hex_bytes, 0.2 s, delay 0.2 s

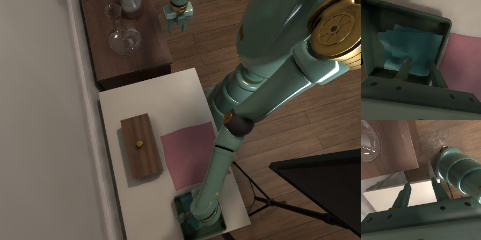R -13 723 631, -7 100 -2, 96 7 28, 50. L 80 863 -96, 0 100 0, -27 0 96, 44. Base. Camera 1738, 0 96 28, 100 0 0

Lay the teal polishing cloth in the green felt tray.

8008008008008008008AE80A7ED85980080080098C800800800
